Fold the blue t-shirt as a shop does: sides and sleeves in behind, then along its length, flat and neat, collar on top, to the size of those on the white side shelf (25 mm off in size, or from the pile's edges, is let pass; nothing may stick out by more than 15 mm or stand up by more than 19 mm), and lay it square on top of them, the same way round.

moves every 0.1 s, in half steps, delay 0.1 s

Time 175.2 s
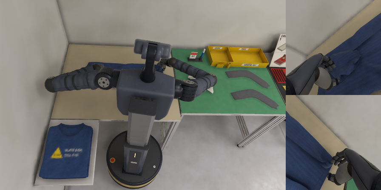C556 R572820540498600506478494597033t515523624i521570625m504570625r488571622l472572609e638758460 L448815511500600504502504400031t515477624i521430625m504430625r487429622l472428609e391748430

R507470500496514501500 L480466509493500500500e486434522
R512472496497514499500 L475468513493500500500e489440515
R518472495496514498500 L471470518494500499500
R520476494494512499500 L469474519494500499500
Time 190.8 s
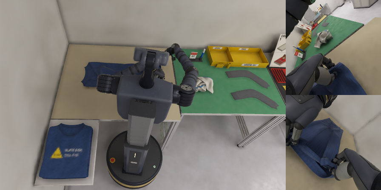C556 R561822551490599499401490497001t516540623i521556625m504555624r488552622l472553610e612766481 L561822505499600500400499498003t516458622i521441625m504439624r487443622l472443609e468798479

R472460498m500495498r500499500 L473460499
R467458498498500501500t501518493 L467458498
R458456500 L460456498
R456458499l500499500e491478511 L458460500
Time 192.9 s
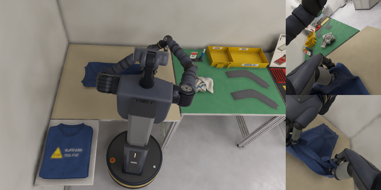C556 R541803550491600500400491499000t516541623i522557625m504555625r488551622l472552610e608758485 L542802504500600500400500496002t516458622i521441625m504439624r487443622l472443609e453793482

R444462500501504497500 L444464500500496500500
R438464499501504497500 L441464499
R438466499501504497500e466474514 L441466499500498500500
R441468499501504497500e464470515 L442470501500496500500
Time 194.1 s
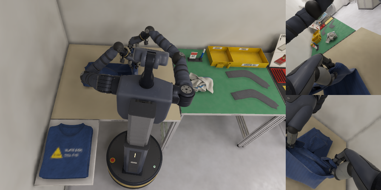C556 R507786550497600501400497506000t516541623i522557625m504555625r488551622l472552610e585744493 L508786504501600500401501489002t516458622i521441625m504439624r487443622l472443609e428785476

L503500501501500502500
hold
hold
hold
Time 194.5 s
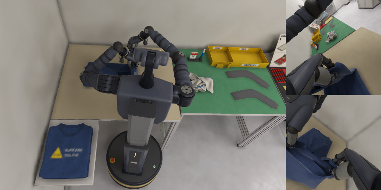C556 R507786550496600501400496506000t516541623i522557625m504555625r488551622l472552610e584744493 L508786504500600500401500489002t516458622i521441625m504439624r487443622l472443609e427785476

R503500501 L502500499 B500500501
R507500500499502498500 L506500501 B500500505
R510500500 L508500502500502500500 B500500510
R510500500500502500500 L507500500 B500500514
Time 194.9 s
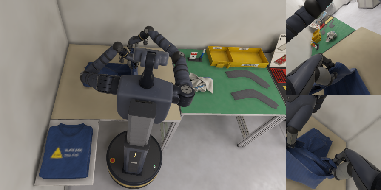C556 R506786550497600500400497506000t516541623i522557625m504555625r488551622l472552610e584744493 L508786504500600500401500488002t516458622i521441625m504439624r487443622l472443609e427785476

R508500502 L504498499500502500500 B500500514
R510498500500502500500 L506498501 B500500511
R516500501500504500500 L510500500500502500500
R521500502500504500500 L516500501500504500500 B500500502
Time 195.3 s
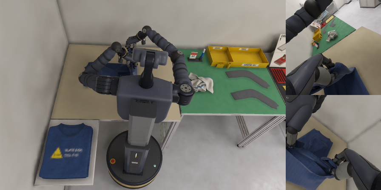C556 R503786550497600500400497503000t516541623i522557625m504555625r488551622l472552610e583744495 L505786504500600500401500486002t516458622i521441625m504439624r487443622l472443609e426785473

R523500501500504500500 L517500503500504500500 B500500502
R518500502 L511500502500504500500 B500500503
R510500500 L506500501 B500500505
R507500500500502500500 L504498499 B500500506
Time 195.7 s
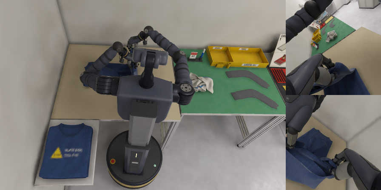C556 R506786550497600501400497506000t516541623i522557625m504555625r488551622l472552610e586744496 L507786504500600500401500488002t516458622i521441625m504439624r487443622l472443609e428785475

R508500502 L507498500502502499500 B500500508
R513500501500502500500 L510500500 B500500509
R516498501500502500500 L511500502500502500500 B500500510
R518498502500504500500 L513500501500504500500 B500500511
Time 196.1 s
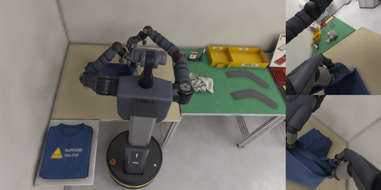C556 R505786550497600501400497505000t516541623i522557625m504555625r488551622l472552610e586745497 L506786504500600500401500487002t516458622i521441625m504439624r487443622l472443609e427785473

R521500502 L513500501500504500500 B500500513
R521500502500504500500 L514500503500504500500 B500500514
R523500501500506500500 L517500503500504500500 B500500515
R528500502500506500500 L518500502500506500500 B500500515
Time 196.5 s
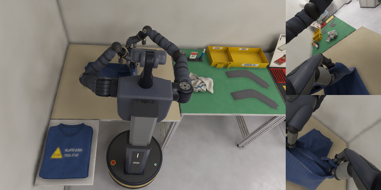C556 R503786550497600501400497504000t516541623i522557625m504555625r488551622l472552610e587745499 L505786504500600500401500486002t516458622i521441625m504439624r487443622l472443609e427785472

R531498503500506500500 L521498502500506500500 B500500516
R532498504500506500500e529496497 L524498503500506500500 B500500517
R532500504500506500500e529496497 L521500502500506500500 B500500517
R531500503500506500500e529498497 L521500502500506500500 B500500517
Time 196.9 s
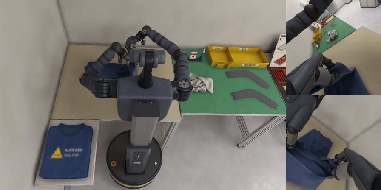C556 R502786550497600501400497503000t516541623i522557625m504555625r488551622l472552610e588745501 L505786504500600500401500486002t516458622i521441625m504439624r487443622l472443609e428785470

R534500503500506500500e531500496 L524500503500506500500 B500500517
R535498505500506500500e531500496 L525500505500506500500 B500500517
R535500505498506501500e531498496 L525498505502506499500 B500500517
R535500505497506499500e530500494 L524498503502508499500 B500500517
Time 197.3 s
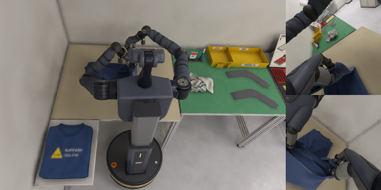C556 R502786550497600501400497503000t516541623i522557625m504555625r488551622l472552610e590745504 L505786504500600500401500485002t516458622i521441625m504439624r487443622l472443609e428785468

R534498503500506500500 L524500503500508500500 B500500517
R533500502500506500500 L522500504500506500500 B500500516
R534500503500508500500 L522500504500506500500 B500500515
R533500506500508500500 L524500503500506500500 B500500515
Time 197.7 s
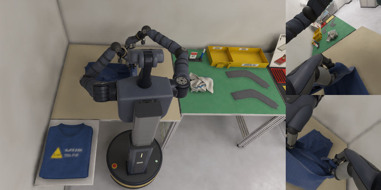C556 R502786550496600500400496502000t516541623i522557625m504555625r488551622l472552610e592745506 L504786504500600500401500486002t516458622i521441625m504439624r487443622l472443609e429784466

R532500504500506500500 L523498501500506500500 B500500514
R528500502499504498500 L519498504500506500500 B500500513
R528500502500504500500 L518500502 B500500511
R527500503500506500500 L518500502500504500500 B500500510
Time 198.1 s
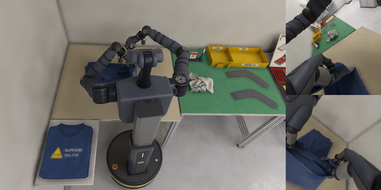C556 R502786550497600500400497503000t516541623i522557625m504555625r488551622l472552610e593746508 L505786504500600500401500486002t516458622i521441625m504439624r487443622l472443609e430784465

R524500503 L517500503502506499500 B500500509
R521498502500504500500 L516500501 B500500508
R518500502500504500500 L513500501500502500500 B500500507
R516500501 L511498502500502500500 B500500505
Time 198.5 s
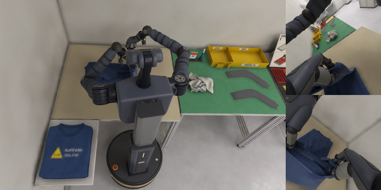C556 R504786550497600500400497504000t516541623i522557625m504555625r488551622l472552610e595746509 L506786504500600500401500486002t516458622i521441625m504439624r487443622l472443609e431783464

R514500503500502500500e513490498 L508498502500504500500 B500500504
R511498502e512494496 L507500500
R509498499500502500500e506500498 L507500500
R507500500e506500498
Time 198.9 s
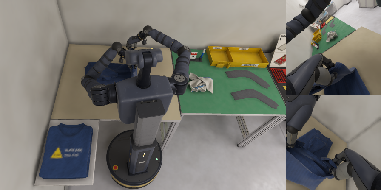C556 R505786550497600500400497504000t516541623i522557625m504555625r488551622l472552610e596745509 L506786504500600500401500487002t516458622i521441625m504439624r487443622l472443609e432783465

R507500500500502500500 L504500499500502500500
R503500501
hold
hold
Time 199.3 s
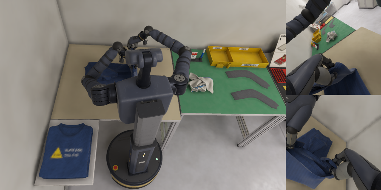C556 R506786550497600500400497506000t516541623i522557625m504555625r488551622l472552610e598745509 L507786504500600500401500488002t516458622i521441625m504439624r487443622l472443609e432783465

hold
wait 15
L500500500
R498500504 L499500503 B498500500
R497500509 L498500508 B496500500
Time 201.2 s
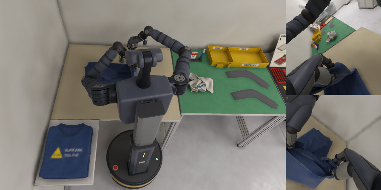C556 R506786550497600500400497506000t516541623i522557625m504555625r488551622l472552610e598745509 L507786504500600500401500488002t516458622i521441625m504439624r487443622l472443609e432783465

R496498512 L497498514 B493500500
R497498517 L495498518 B491500500
R496498519 L495498521 B489500500
R494498523 L494498523 B487500500
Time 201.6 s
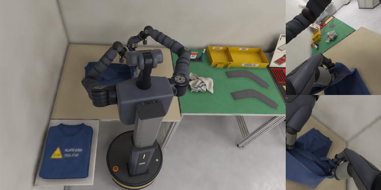C556 R506786551497600500400497506000t516541623i522557625m504555625r488551622l472552610e596745507 L507786505500600500401500488002t516458622i521441625m504439624r487443622l472443609e433782463

R495500528 L494500526 B486500500
R495500528 L494500526 B485500500
R495500528 L495498528 B485500500
R494498526 L497498527 B486500501
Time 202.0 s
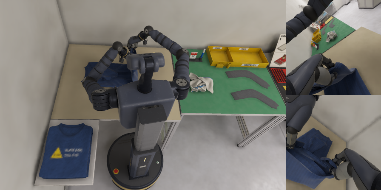C556 R506786551497600500400497506000t516541623i522557625m504555625r488551622l472552610e592745502 L507786505500600500401500488002t516458622i521441625m504439624r487443622l472443609e435780459

R494498526 L495500525 B487500501
R494500523 L494502523 B488500500
R495500518 L494500519 B490500500
R496500515 L496498515 B492500500
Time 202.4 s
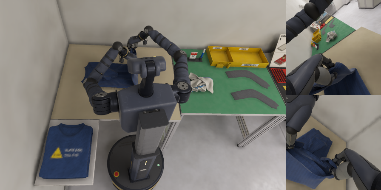C556 R506786551497600500400497506000t516541623i522557625m504555625r488551622l472552610e587745497 L507786504500600500401500488002t516458622i521441625m504439624r487443622l472443609e438778455

R498500511 L498500511 B494500500
R499500506
R502500503 L501500502
R507500503 L506500501 B500500502
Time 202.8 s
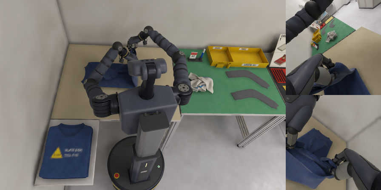C556 R506786550496600500400496505000t516541623i522557625m504555625r488551622l472552610e585745495 L507786504500600500401500488002t516458622i521441625m504439624r487443622l472443609e439777453

R507500503500502500500 B500500504
R504500499 L504498499500502500500 B500500506
R506498498 L504498499 B500500508
R512500499500502500500 L507500500500502500500 B500500510
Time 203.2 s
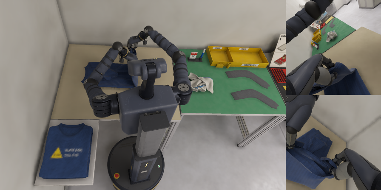C556 R505786550496600500400496505000t516541623i522557625m504555625r488551622l472552610e585745495 L507786504500600500401500488002t516458622i521441625m504439624r487443622l472443609e439777453

R516500501500504500500 L511500502500502500500 B500500512
R521500502500504500500 L514500503500504500500 B500500514
R527500503500504500500 L518500502500504500500 B500500516
R529500504500504500500e528492498 L521498502500506500500 B500500517
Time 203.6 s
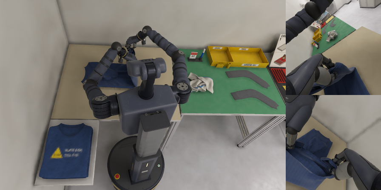C556 R503786550496600500400496504000t516541623i522557625m504555625r488551622l472552610e585745497 L505786504500600500401500486002t516458622i521441625m504439624r487443622l472443609e438777451

R532500504500506500500e530492498 L524498503500506500500 B500500518
R537498504500506500500 L527500503500506500500 B500500519
R539498504500506500500 L529500504502506499500 B500500520
R543498506500508500500 L531500506502506499500 B500500521
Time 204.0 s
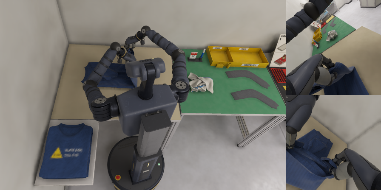C556 R501786550496600500400496503000t516541623i522557625m504555625r488551622l472552610e585744500 L504786504500600500401500485002t516458622i521441625m504439624r487443622l472443609e438776449

R543500506500508500500 L532500504500508500500 B500500522
R545500505500508500500 L533498506500508500500 B500500523
R548500506499508498500 L533498506500508500500 B500500524
R551500506499508498500 L535500505500508500500 B500500524
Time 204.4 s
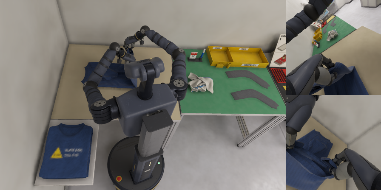C556 R499786549496600500400496502000t516541623i522557625m504555625r488551622l472552610e586745502 L503786503500600500401500484002t516458622i521441625m504439624r487443622l472443609e439774446

R551500506500508500500 L536500507500508500500 B500500523
R552500508500508500500 L539500507502510499500 B500500523
R553500507500510500500e546492490 L539500507502510499500 B500500523
R552500508500510500500 L536498507500508500500 B500500523
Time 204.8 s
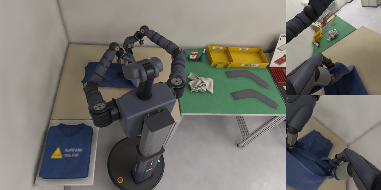C556 R498786549497600500400497501000t516541623i522557625m504555625r488551622l472552610e587746505 L502786503500600500401501484002t516458622i521441625m504439624r487443622l472443609e441773443

R549498508500508500500 L535498505500508500500 B500500522
R548500506500508500500 L535500505500508500500 B500500521
R549500508500508500500 L536500507500508500500 B500500520
R549500508497508499500 L536498507501508502500 B500500519
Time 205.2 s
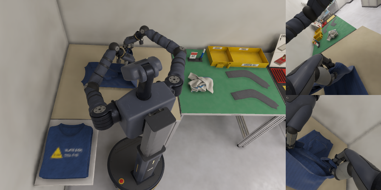C556 R498786549497600500400497501000t516541623i522557625m504555625r488551622l472552610e588745507 L502786503500600500401500484002t516458622i521441625m504439624r487443622l472443609e443770440

R546500507497508499500 L532498504501508502500 B500500518
R542498505500508500500 L529500504502508499500 B500500516
R538498505502506499500 L528500505502508499500m500505499 B500500515
R535500505500506500500 L525500505500506500500 B500500513
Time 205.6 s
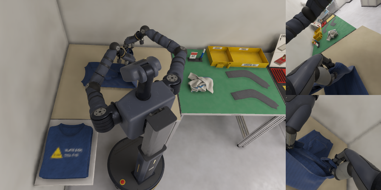C556 R499786549497600500400497502000t516541623i522557625m504555625r488551622l472552610e590744508 L503786504500600501401500485002t516458622i521441625m504439624r487443622l472443609e446768438

R532500504500506500500 L524500503500504500500 B500500511
R532500504500504500500 L521500502500504500500t502487495i499511496 B500500509
R527500503500504500500 L519498504500504500500r501502500 B500500508
R521500502500504500500 L514498503500504500500t502486495l500501500 B500500506
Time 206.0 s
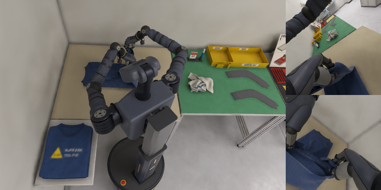C556 R501786550497600500400497502000t516541623i522557625m504555625r488551622l472552610e592744508 L504786504500600500401500485002t516458622i521441625m504440625r487443622l472443609e447767438

R516498501 L511500502500504500500
R513498501500502500500 L510500500i499512496m500505498 B500500501
R511500502 L510500500500502500500
R508500502500502500500 Lt502486494
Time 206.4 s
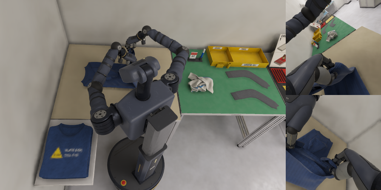C556 R503786550497600500400497503000t516541623i522557625m504555625r488551622l472552610e593744507 L505786504500600500401500486002t516458622i521441625m504440625r488444622l472444609e449766438

R506500501 L503498501r500502499
Lt502485494
hold
hold
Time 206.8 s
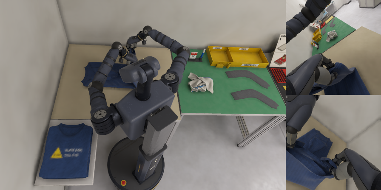C556 R504786550497600500400497504000t516541623i522557625m504555625r488551622l472552610e594744507 L506786504500600500401500487002t515458622i521441625m504440625r488445622l472444609e450765439

Lm500506498l500501500
R497498499 L497498499
R484496499 L484496499e482490498
R470492499 L468492500i500513496r500502500e466480497
R458490500 L456490499e459478494
R451490500 L451492500e457476494
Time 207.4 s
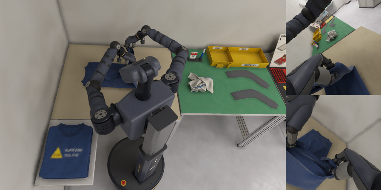C556 R500785550496600500400496504000t516541623i522557625m504555625r488551622l472552610e592744508 L502784504500600500401500487002t516458623i521441626m503441625r487445622l472445609e446763438

R448492499 L447494500t502484493e453472491
R447496500 L444496500r500502499l500501500e450468488
R444500500 L444500500e454468486
R444506497 L444506500e458474485
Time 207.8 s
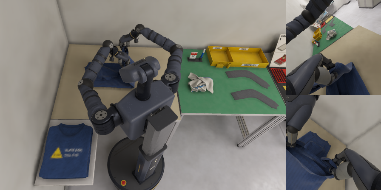C556 R488784550497600500400497504000t516541623i522557625m504555625r488551622l472552610e582744511 L490783504500600500401500487002t516458623i522442626m503441625r487445622l472445609e436757436

R448510499 L446510499e468488486
R452512501 L451512500e478500486
R460510501 L458512500
R470510499 L468510500
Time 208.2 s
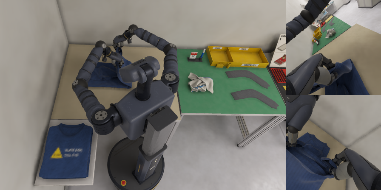C556 R477786550497600500400497504000t516541623i522557625m504555625r488551622l472552610e572745513 L478786504500600500401500487002t516458623i522442626m503441625r487446622l472446609e429754433

R484506499 L484506499
hold
hold
hold
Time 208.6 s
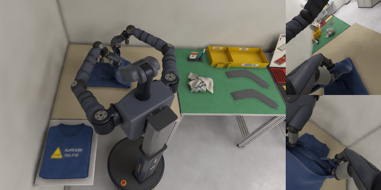C556 R474787550497600500400497504000t516541623i522557625m504555625r488551622l472552610e568745513 L475787504500600500401500487002t516458623i522442626m503441625r487446622l472446609e427755432

L500498500
R501500497 L499498498
R504500495 L502500496 B502500500
R506498491 L506500491 B505500500
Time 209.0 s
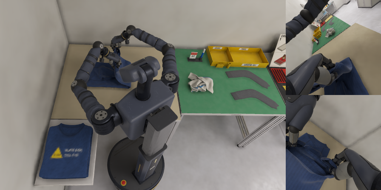C556 R474787550497600500400497504000t516541623i522557625m504555625r488551622l472552610e569745513 L475787504500600500401500487002t516458623i522442626m503441625r487446622l472446609e427755432

R508500490 L509500489 B507500500
R508502487 L508502487 B509500500
R510500483 L510500483 B511500500
R514498481 L514500481 B512500500
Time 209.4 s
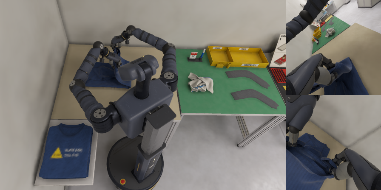C556 R474787550497600500400497504000t516541623i522557625m504555625r488551622l472552610e570746516 L475787504500600500401500487002t516458623i522442626m503441625r487446622l472446609e423756433

R517498479 L517500479 B513500500
R517500476 L517500476 B514500500
R517500476 L516498474 B515500500
R517500476 L516500474 B516500500
